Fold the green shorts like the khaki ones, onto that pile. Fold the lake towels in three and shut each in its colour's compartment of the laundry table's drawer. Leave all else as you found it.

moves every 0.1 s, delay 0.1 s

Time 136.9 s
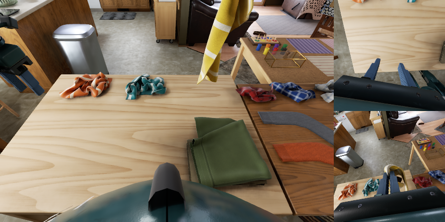C548 R551508402499562579600501500006e587509302 L407574334503600509597499475050e371536264 E500548

hold
hold
hold
hold
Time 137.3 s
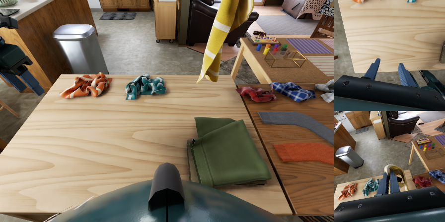C548 R551508402499562579600501500006e587509302 L407574333503600509597499475050e371536264 E500548

hold
hold
R497500499500498500500 L500500500500501500520
R495499497500496500500 L500500500501502499500
R492499495500494500500 L500499500501504498500
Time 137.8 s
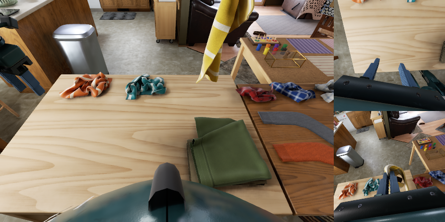C548 R550508402498562579600501502006e587509302 L407574334504600509596499474058e371536264 E500548

R489499493500493500500 L500499500502505498500
R487500492500491500500 L500500501502506498500
R486500491500489500500 L501500501502507497500
R485499491500488500500 L501499501503508497500
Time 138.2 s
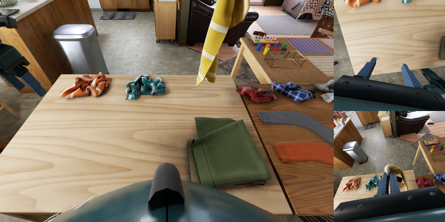C548 R545508399489562578599501514006e589510302 L407574334508599511594497466070e371537263 E500548

R485499491500489500500 L501499501503508497500
R485500490500489500500 L502500502502507497500
R486500491500488500500 L502500502502507497500
R486500491500488500500 L502500501503507497500
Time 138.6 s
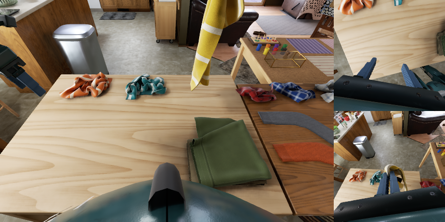C548 R539508395476562575595501530006e591512301 L408573334514598514589494455070e370537261 E500548

R487500490500489500500 L502499501503507497500
R487500490500489500500 L502499501502508497500
R488500490500489500500 L502499502502508497500
R488500490500489500500 L502500503503507497500
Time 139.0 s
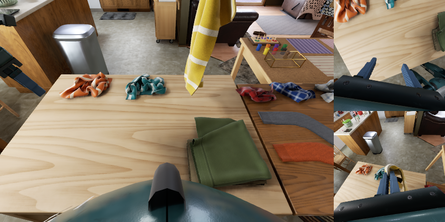C548 R533508390464562570589501546006e592513302 L409573335520597515583492445070e370538260 E500548

R489499490500488500500 L502500502503507497500
R490499490500488500500 L503500502502507497500
R491500490500489500500 L503500502502507497500
R491500490500489500500 L504500502503507497500
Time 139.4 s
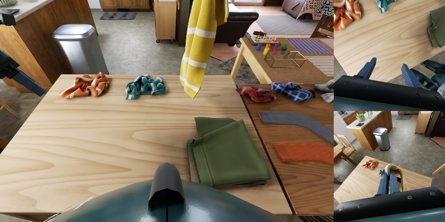C548 R529508386453562563580500560006e593515302 L410573336526595517577491436070e370538259 E500548

R491500490500489500500 L503500501503507497500
R492500490500490500500 L503501501503508496500
R493500490500491500500 L504501502503508495500
R493500490500492500500 L504500503504507493500
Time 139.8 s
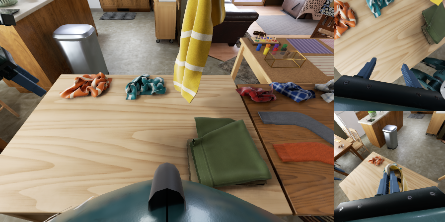C548 R525508382444562555570500572006e593517302 L412573337533593517568490428070e369539258 E500548

R493500489500492500500 L505499503504507493500
R494501489499492500500 L505499503504507493500
R494501490499493500500 L506500503504507492500
R494501490500493500500 L507500503504507492500
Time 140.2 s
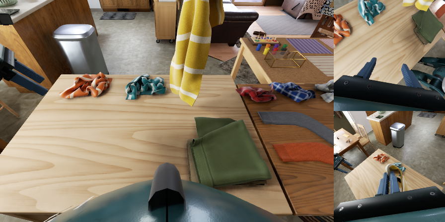C548 R523508377438562547561501579006e593518302 L414573338544588519559488420070e369539257 E500548

R493500489500493499500 L507500502504507493500
R494501490500493499500 L508500503504507493500
R494501490500492500500 L509500503504507492500
R494502489500492500500 L510500503504507492500
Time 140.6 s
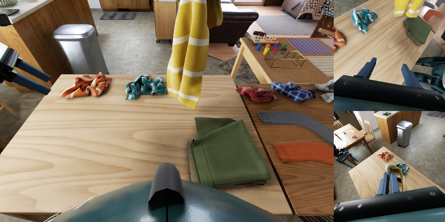C548 R520508373434563541552500585006e593519303 L417573339556581518548486414070e369540257 E500548

R494502489500493500500 L510500503504507492500
R494501489499493500500 L511500504504507493500
R495501489499492500500 L511500504504507493500
R495502489500492500500 L512500504504507492500
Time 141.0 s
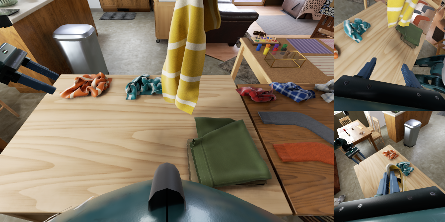C548 R517509368430563533543500590006e593520303 L422573341566573517537487408070e369542258 E500548

R495503489500493499500 L512500504504507492500
R496502489500493499500 L512500504504507493500
R496502489500492500500 L513500503504507493500
R496503489499492500500 L514500503504507492500
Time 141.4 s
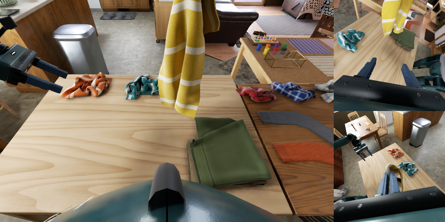C548 R515510363427564525532500595006e593521303 L427573343575564513526489404070e370544261 E500548

R496503489499493500500 L514500504504507492500
R497502489500493500500 L514500504504507493500
R498502489500493500500 L515501504504507493500
R498503489500493500500 L515500504504507492500e506506512
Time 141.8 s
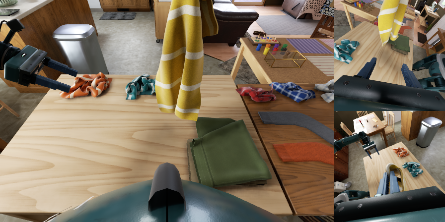C548 R514511358425564517522500598006e593522304 L433573344583555508514493401070e372547265 E500548

R498503489500492500500 L514500505503507492500e507504514
R499503490500493499500 L513500505503507493500
R499502491499494499500 L513500503503506494500
R500501493499496500500 L510500502503504496500
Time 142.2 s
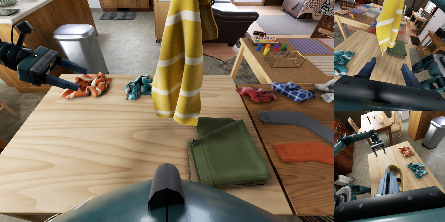C548 R513513354424565509512500599006e593524304 L439573346589545502503497400070e375549271 E500548

R500501495500497500500 L506500502502502497500
hold
hold
hold
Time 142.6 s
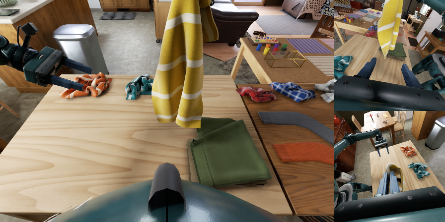C548 R513513352424565506508501600006e593524304 L441573347591542500500499400070e377551273 E500548

hold
hold
L500500500500501500500
hold
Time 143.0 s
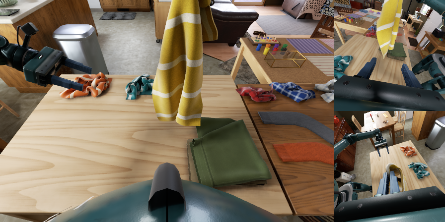C548 R513513352424565506508501600006e593524304 L441573347591542500500499400070e377551273 E500548

L501499500500500500500
B499502500
L500500500 B498506500
B495512500
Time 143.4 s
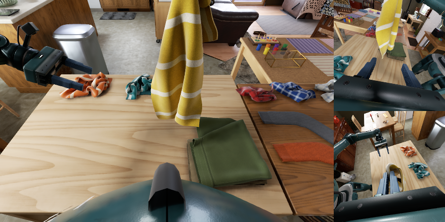C548 R513513352424565506508501600006e593524304 L441573347591542500500499400070e377551273 E500548

B493517500
B491522499
B490526499
B488529499
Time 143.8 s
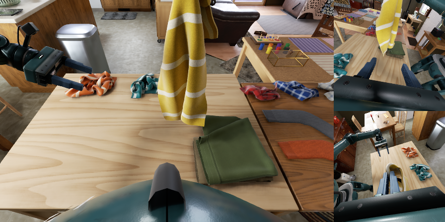C548 R513513352424565506508501600006e594524305 L441573347591542500500499400070e378551273 E500548

B487532500
B486534500
B486536499
B486537499
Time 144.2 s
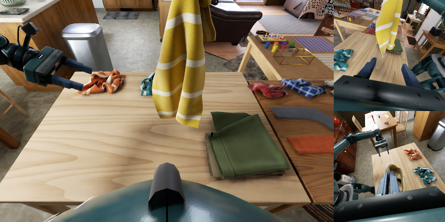C548 R513513352424565506508501600006e595524305 L441573347591542500500499400070e379551274 E500548

B486537499
B486536500
B486534499
B487532499
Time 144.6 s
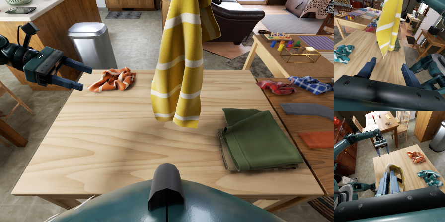C548 R513513352424565506508501600006e595524305 L441573347591542500500499400070e379551274 E500548

B488529499
B490525500
B492520500
B494516500
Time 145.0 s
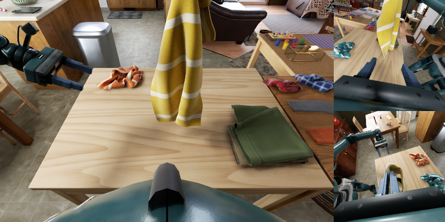C548 R513513352424565506508501600006e595524305 L441573347591541500500499400070e378551274 E500548

B495511500
B497506500
B499503500
B500504500
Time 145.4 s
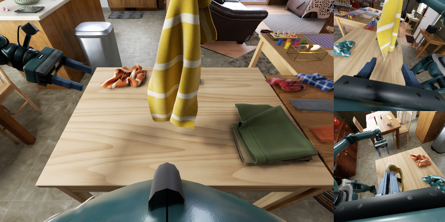C548 R513513352424565506508501600006e594524304 L441573347591541500500499400070e377551273 E500548

B500507500
B499512500
B499517500
B499521500
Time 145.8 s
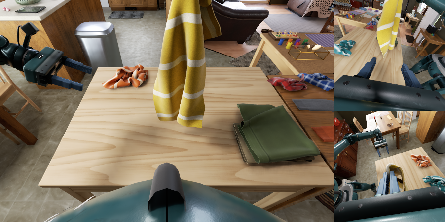C548 R513513352424565506508501600006e594524304 L441573347591542500500499400070e377551273 E500548

L499500500 B498524500
B498527500
B498530500
B498532500
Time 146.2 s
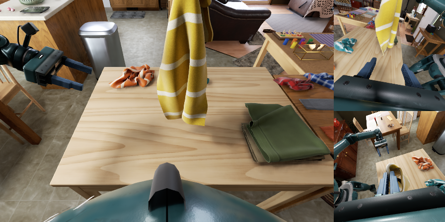C548 R513513352424565506508501600006e595524304 L441573347591542500500499400070e378551273 E500548

B498534500
B498536500
B497537500
B497538500
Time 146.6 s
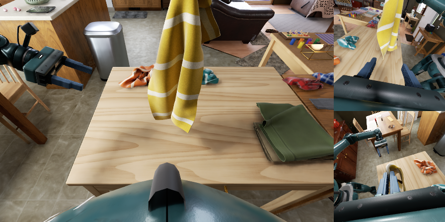C548 R513513352424565506508501600006e595524304 L441573347591542500500499400070e379551273 E500548

B497539500
B498538500
B498538500
B498536500
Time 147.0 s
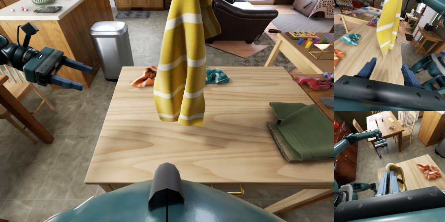C548 R513513352424565506508501600006e595524304 L441573347591542500500499400070e379551273 E500548

B498535500
B498533500
B498531500
B498527500
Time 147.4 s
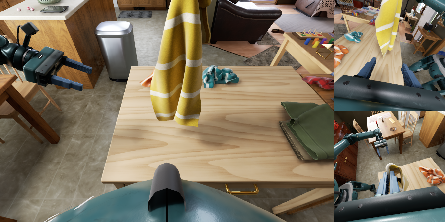C548 R513513352424565506508501600006e595524304 L441573347591542500500499400070e378551273 E500548

B498524500
B498521499
B499518499
B499513500
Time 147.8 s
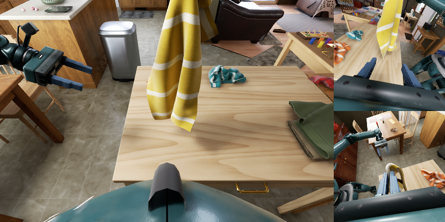C548 R513513352424565506508501600006e594524304 L441573347591542500500499400070e378551273 E500548

B499509501
B500505500
hold
hold
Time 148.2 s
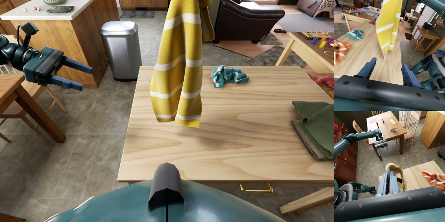C548 R513513352424565506508501600006e593524304 L441573347591541500500499400070e377551273 E500548

hold
hold
hold
hold
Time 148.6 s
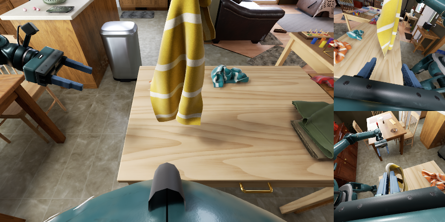C548 R513513352424565506508501600006e593524304 L441573347591542500500499400070e377551273 E500548

hold
hold
hold
hold
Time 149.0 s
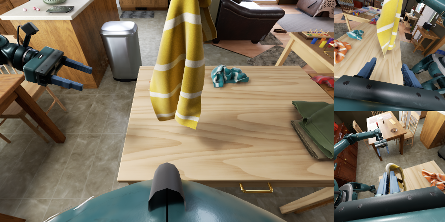C548 R513513352424565506508501600006e593524304 L441573347591542500500499400070e377551273 E500548

hold
hold
hold
hold
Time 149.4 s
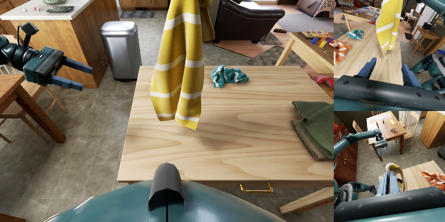C548 R513513352424565506508501600006e593524304 L441573347591542500500499400070e377551273 E500548

hold
hold
hold
hold
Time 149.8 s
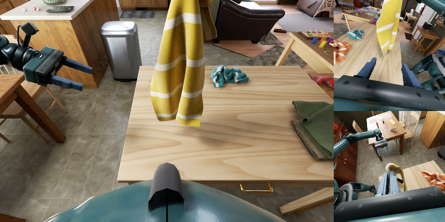C548 R513513352424565506508501600006e593524304 L441573347591542500500499400070e377551273 E500548

hold
hold
hold
hold
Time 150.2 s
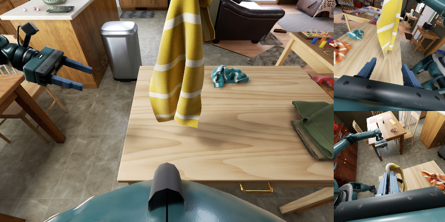C548 R513513352424565506508501600006e593524304 L441573347591542500500499400070e377551273 E500548

hold
hold
hold
hold
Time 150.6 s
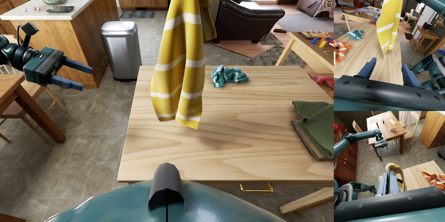C548 R513513352424565506508501600006e593524304 L441573347591542500500499400070e377551273 E500548

hold
hold
hold
hold
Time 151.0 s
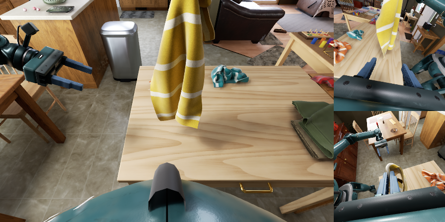C548 R513513352424565506508501600006e593524304 L441573347591542500500499400070e377551273 E500548

hold
hold
hold
hold
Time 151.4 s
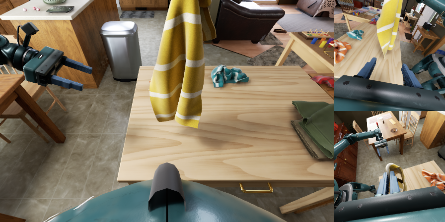C548 R513513352424565506508501600006e593524304 L441573347591542500500499400070e377551273 E500548

hold
hold
hold
hold
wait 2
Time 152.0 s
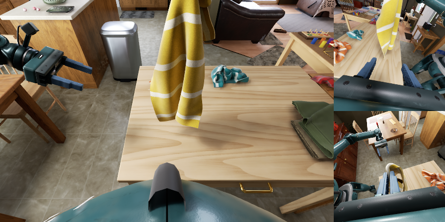C548 R513513352424565506508501600006e593524304 L441573347591542500500499400070e377551273 E500548

hold
hold
hold
hold
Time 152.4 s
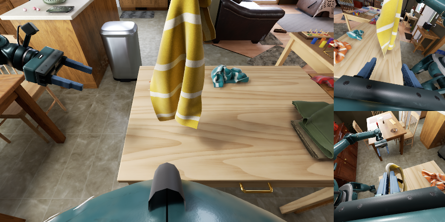C548 R513513352424565506508501600006e593524304 L441573347591542500500499400070e377551273 E500548

hold
R500500500500498499500
R500501499501496498500
R499502498502494497500
R499502498502493495500
R500502498502491494500
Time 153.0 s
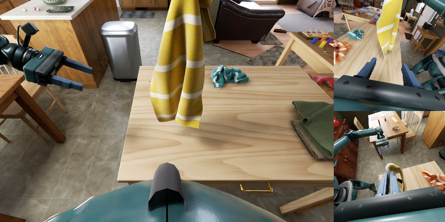C548 R513513352426567503503499600006e592524305 L441573347591542500500499400070e377551273 E500548

R499503498503489493500
R499504498503488493500
R499503498503489493500
R499503497503489493500
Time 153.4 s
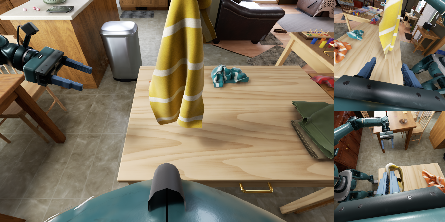C548 R513515351433574495487496599006e586520306 L441573347591542500500499400070e377551273 E500548

R500503497503489493500
R499503498503489493500
R499503498503489493500
R499504498503489493500e487488500
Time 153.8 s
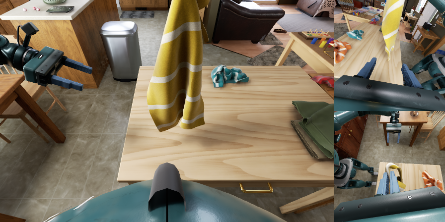C548 R513516350442581488471493595006e580517308 L441573347591542500500499400070e377551273 E500548

R500503497503489493500e489485499
R500503497503488493500e488485498
R499502497503488493500e488485497
R499503497502489493500
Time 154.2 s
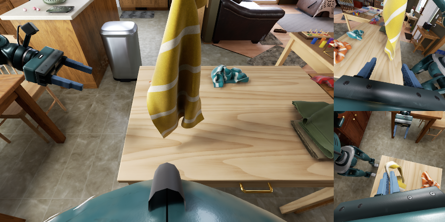C548 R512518349453587483454493589006e575511307 L441573347591542500500499400070e377551273 E500548

R499503497502489493500e488488496
R499503497503489493500e488485495
R499502497503489493500
R499503497503489493500e488488496
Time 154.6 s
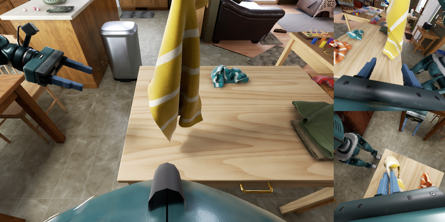C548 R512519347466592480439495579006e569506306 L441573347591542500500499400070e377551273 E500548

R499503497503489493500
R500502497503489493500e489489495
R500503497503488494500e490489495
R499502497505488496500e498489494
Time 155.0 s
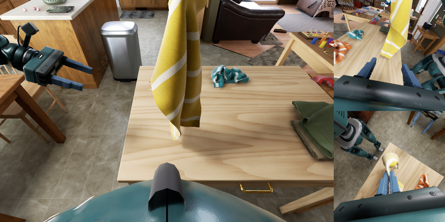C548 R512520346479596479427499568006e564501304 L441573347591542500500499400070e377551273 E500548

R499502497506489498500e504491494
R500502497507489500500
R500503497507488500500
R500502497506488500500
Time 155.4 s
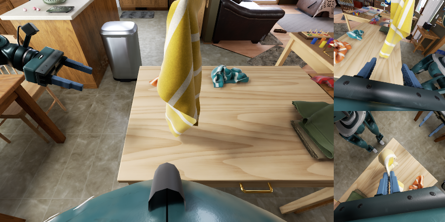C548 R512521345486598484416497554006e565497302 L441573347591542500500499400070e377551273 E500548

R500502496506488500500
R499503496507488501500
R499502496507488501500
R499502497506488500500
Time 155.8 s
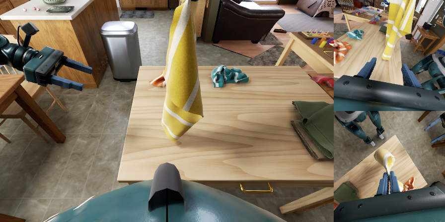C548 R511523343488599492408492538006e570497301 L441573347591542500500499400070e377551273 E500548

R500502497506489500500
R499502497507489500500e509497496
R499502496507488500500
R499502496507488500500
